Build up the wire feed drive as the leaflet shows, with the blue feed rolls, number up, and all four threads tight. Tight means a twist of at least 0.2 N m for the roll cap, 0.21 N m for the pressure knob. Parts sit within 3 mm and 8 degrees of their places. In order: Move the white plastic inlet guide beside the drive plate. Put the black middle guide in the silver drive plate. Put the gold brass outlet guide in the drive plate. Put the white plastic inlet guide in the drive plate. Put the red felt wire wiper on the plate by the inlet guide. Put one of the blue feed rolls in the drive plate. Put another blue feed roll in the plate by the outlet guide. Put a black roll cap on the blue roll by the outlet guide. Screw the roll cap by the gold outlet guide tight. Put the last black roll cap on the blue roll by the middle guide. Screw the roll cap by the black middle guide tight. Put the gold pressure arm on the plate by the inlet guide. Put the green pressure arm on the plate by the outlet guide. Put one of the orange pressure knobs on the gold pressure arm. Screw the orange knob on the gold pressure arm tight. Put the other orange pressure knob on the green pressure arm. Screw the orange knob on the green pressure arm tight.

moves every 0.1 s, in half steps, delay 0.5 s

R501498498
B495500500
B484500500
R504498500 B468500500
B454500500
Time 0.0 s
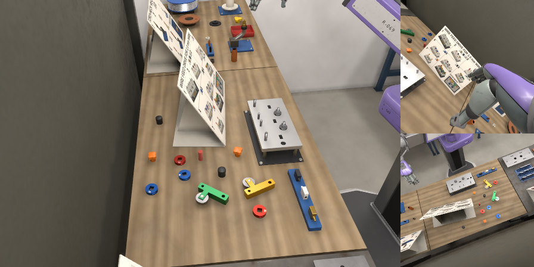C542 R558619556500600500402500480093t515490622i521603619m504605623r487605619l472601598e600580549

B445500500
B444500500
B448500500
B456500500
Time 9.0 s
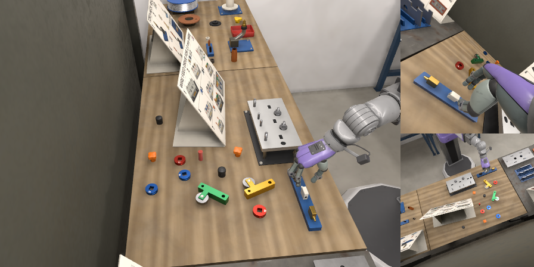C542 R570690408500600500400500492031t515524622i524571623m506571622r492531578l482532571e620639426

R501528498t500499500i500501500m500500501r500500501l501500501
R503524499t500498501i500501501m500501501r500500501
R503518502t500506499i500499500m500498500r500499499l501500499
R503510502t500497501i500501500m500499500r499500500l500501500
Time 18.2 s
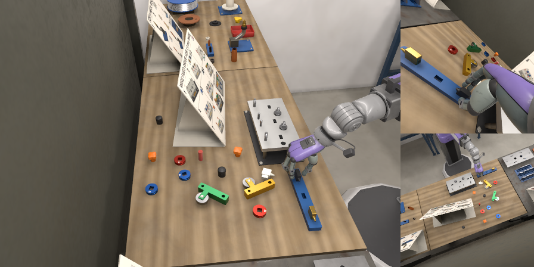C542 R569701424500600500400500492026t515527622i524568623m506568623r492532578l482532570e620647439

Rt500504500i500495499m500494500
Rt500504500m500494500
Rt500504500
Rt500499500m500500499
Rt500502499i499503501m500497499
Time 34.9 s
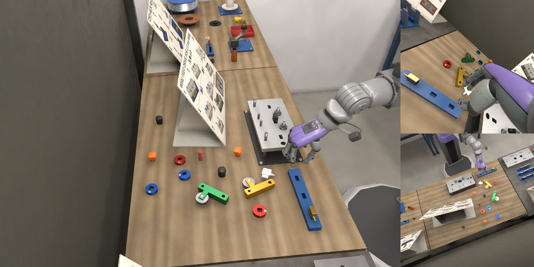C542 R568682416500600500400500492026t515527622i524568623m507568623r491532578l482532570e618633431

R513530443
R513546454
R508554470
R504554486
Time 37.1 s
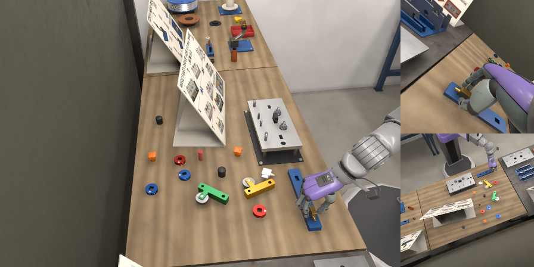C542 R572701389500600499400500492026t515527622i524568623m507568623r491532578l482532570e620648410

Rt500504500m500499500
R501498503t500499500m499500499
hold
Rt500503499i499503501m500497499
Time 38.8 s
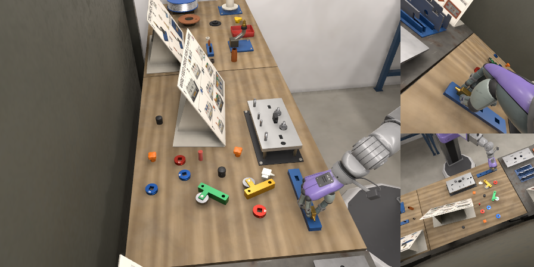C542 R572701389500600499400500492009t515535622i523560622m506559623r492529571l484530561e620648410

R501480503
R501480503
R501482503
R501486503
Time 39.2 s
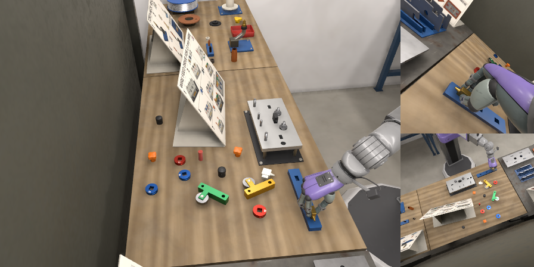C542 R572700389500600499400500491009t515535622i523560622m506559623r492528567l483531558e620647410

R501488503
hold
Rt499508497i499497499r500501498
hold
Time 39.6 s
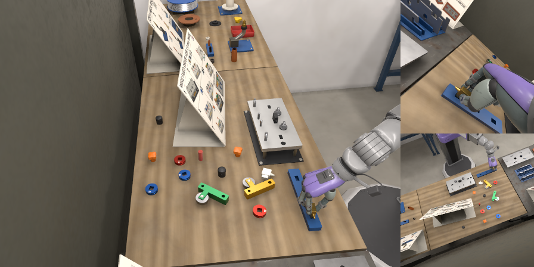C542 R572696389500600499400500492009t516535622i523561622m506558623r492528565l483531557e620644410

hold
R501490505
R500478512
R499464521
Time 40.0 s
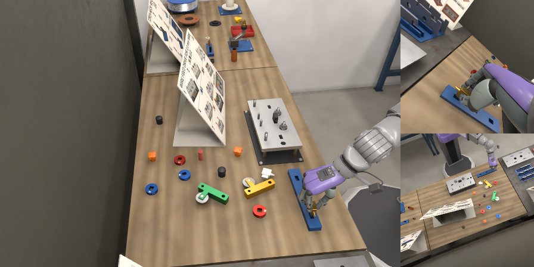C542 R572695389500600499400500492009t516535622i523561622m506558623r492528565l483531557e620643410

R499452525
R499442530
R497438533
R495438536
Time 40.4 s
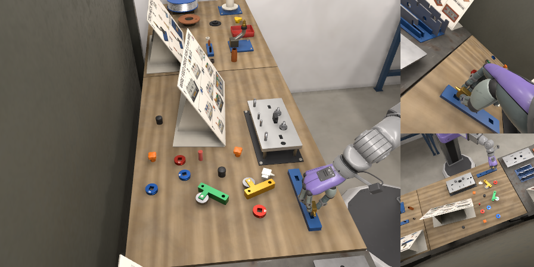C542 R572694389500600499400500492009t515535622i523561622m506558623r492529565l483531557e620642410

R494444541
R494462552
R493480566500498500500
R491490574
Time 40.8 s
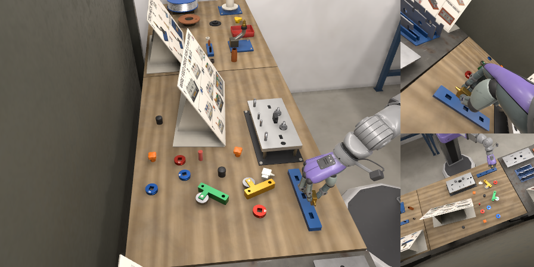C542 R572685394500600499400500492009t515535622i523561622m506558623r492529565l483531557e620633415

R491494578500498500500
R490496575500498500500
R491498574
R493500575499498502500
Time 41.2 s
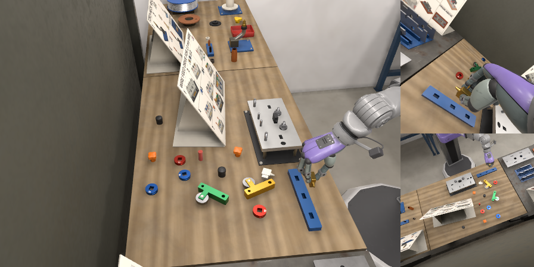C542 R570676403500600499400500491009t515535622i523561622m506558623r492529565l483531557e619627423

R493500578
R493498578498498499500
R491496578t498508497i500498500
R492496577500498500500
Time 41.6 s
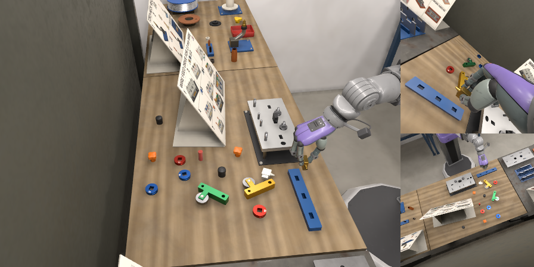C542 R568675417500600499401500490009t515535622i523561622m506558623r492529565l483531557e618627436

R494496576
R494496576500498500500
R493496575500498500500
R493498575500496500500
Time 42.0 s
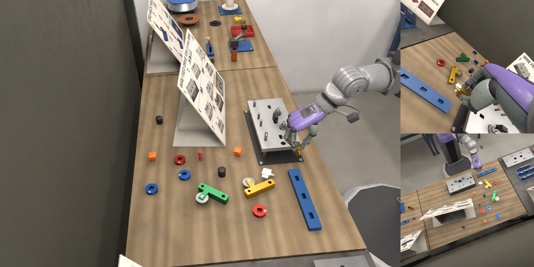C542 R566675432500600498401500488009t515535622i523561622m506558623r492529565l483531557e617627449

R493498575
R493498575500498500500
R491498574
R491496574500498500500
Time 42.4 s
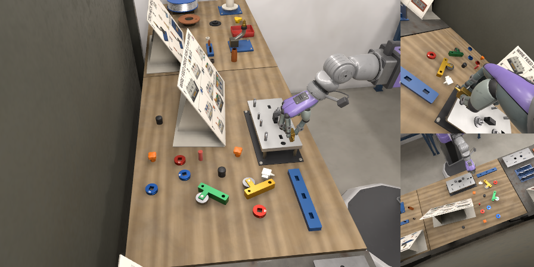C542 R565675447500600497401500487009t514535622i523560622m506558623r492529565l483531557e616627462

R492496572
R491498574500498500500
R493500575500498500500
R491500574500498500500
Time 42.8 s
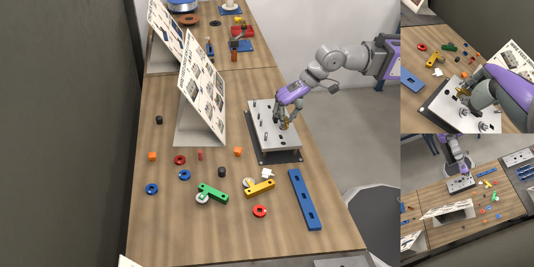C542 R563675462500600497401500485009t514535622i523560622m506558623r492529565l483531557e614627474

R491500574499498502500
R491502574
R494504573500498500500
R495512567
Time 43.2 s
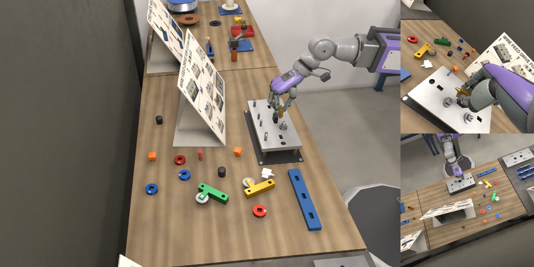C542 R561675477501600497401500483009t514535622i523560622m506558623r492529565l483531557e612627486

R495522560
R497532540
R499536521
R500530507t500508497m500493497
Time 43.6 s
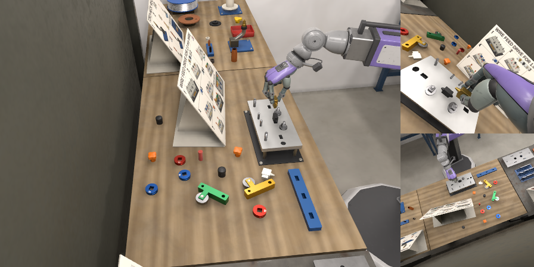C542 R559675491500600496402499482009t514535622i523560622m506558623r492529565l483531557e610627499

R501520503
R500508500
hold
R503498499
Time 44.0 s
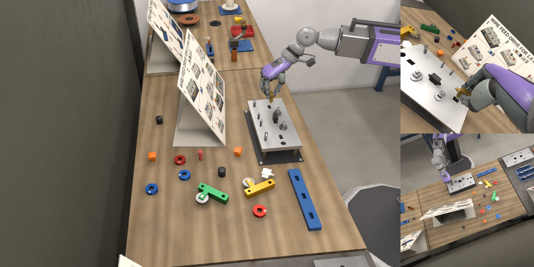C542 R558680502500600496402500481009t514535622i523560622m506558623r492529565l483531557e608632506

hold
hold
hold
hold
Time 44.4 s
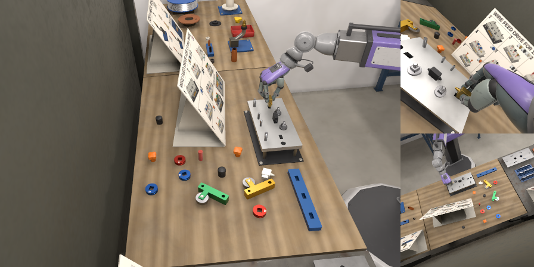C542 R558684502500600496402500482009t514535622i523560622m506558623r492529565l483531557e608635506

hold
R501498498
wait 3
R502500501499500502500
R503500499496502502500
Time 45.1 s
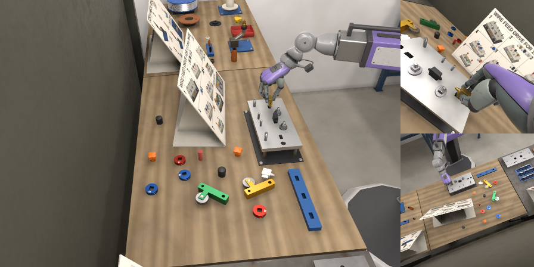C542 R558684502500600496402500482009t514535622i523560622m506558623r492529565l483531557e608635506

R503498499495504504500
R504498498495504504500
R503498499497502505500
R501500498498502503500
hold
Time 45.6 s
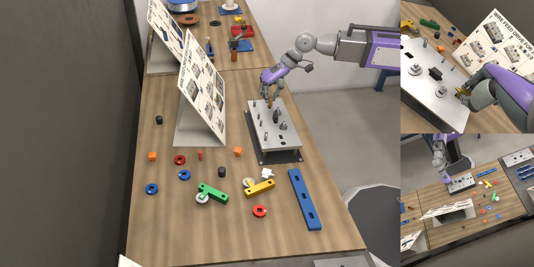C542 R558685502500600495402499482009t514535622i523560622m506558623r492529565l483531557e609635506

R501498498
hold
Rt501507498
R502498501
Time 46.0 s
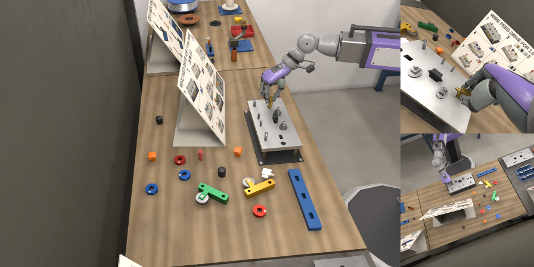C542 R558685501497600493401496484009t514535622i523560622m506558623r492529565l483531557e611636506

hold
hold
hold
R501500503
Rt499508497
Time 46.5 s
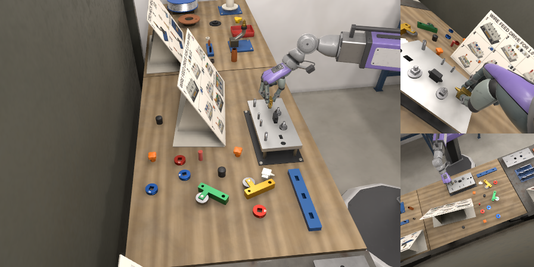C542 R558685501497600493401495484009t515535622i523560622m506558623r492529565l483531557e611636506

hold
R502500501
R501502498
R501502498
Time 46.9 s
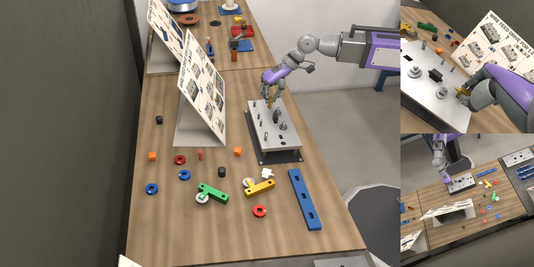C542 R558685501497600493401495484009t515535622i523560622m506558623r492529565l483531557e611636506

R500502500
R502504501
R502504501
R502502501
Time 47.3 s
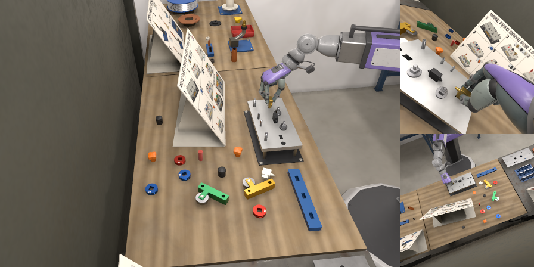C542 R558685502497600493401495484009t515535622i523560622m506558623r492529565l483531557e611636506

R500502500
R500504500
hold
R502502501
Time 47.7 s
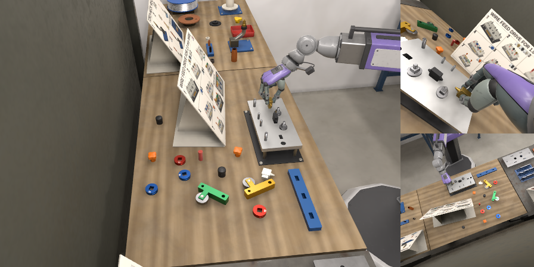C542 R558686501497600493401495484009t515535622i523560622m506558623r492529565l483531557e611637506

R503502499
R503504499
hold
R500504500
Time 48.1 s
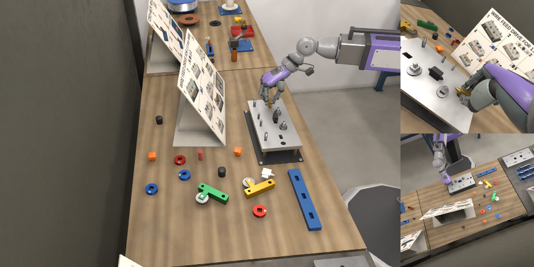C542 R558687501497600493401495484009t515535622i523560622m506558623r492529565l483531557e611638506

R500504500
hold
hold
R500498500
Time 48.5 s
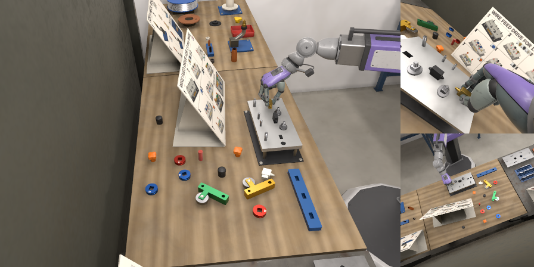C542 R558688501497600493401495484009t515535622i523560622m506558623r492529565l483531557e611639506

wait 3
Rt499505499i500499500m500496499
Rt500501500i500499500m500499500r500500499
Rt500499500i500501500m500501500r500500501
Rr499500500
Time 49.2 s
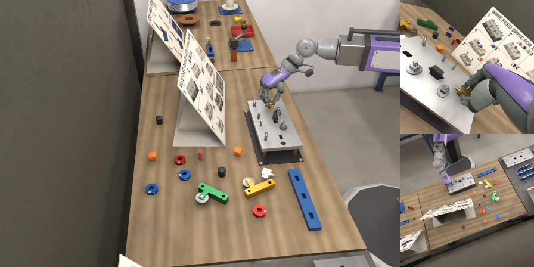C542 R558688501497600493401495484011t515533622i523561623m506559623r492529565l483531557e610639506

Rt500499499i500502500m500501499r500500499
R502500501r500500499
Rt500496500i500504500m500504500
Rt500494500i500506500m500508500r500500503l499501504
Rr500499506l500500508
Ri501503500r499502508l500500505
Rr499502506l500501508
Rr499501503l499501505
Rr500501503l499501504
Rr500501503l500501502
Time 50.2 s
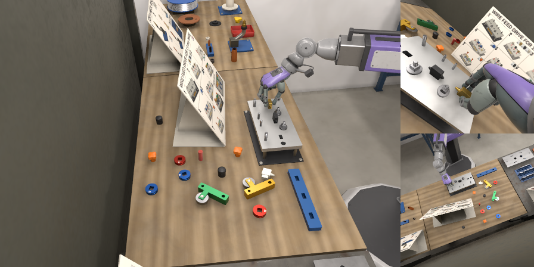C542 R558688501497600493401495484022t515528622i523566623m506565623r492529567l483531559e610639506

Rl500501502
Rl501500503
hold
Rl500500501
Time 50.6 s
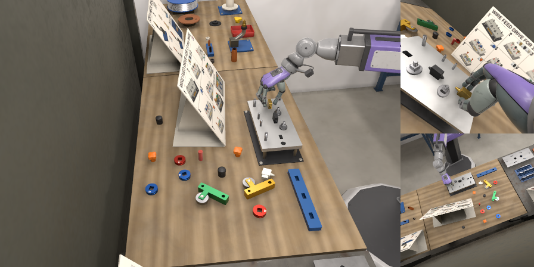C542 R558688501497600493401495484026t515527621i524568623m506567622r491530575l482532567e610639506

R502494501
R502486501
R503472499
R501460498500498500500
R502456492502492501500
R504460481503484499500
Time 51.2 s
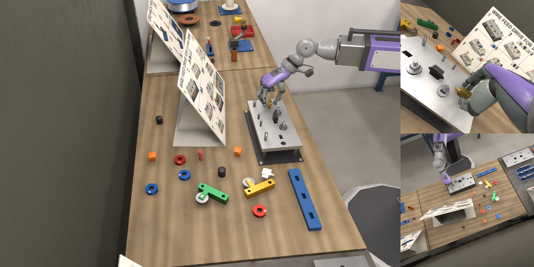C542 R558688502497600493401495484026t515527621i524568623m506567622r491531578l482532570e611639506

R504462470505476499500
R503468464507470497500
R503474467507470497500
R502480473507474497500
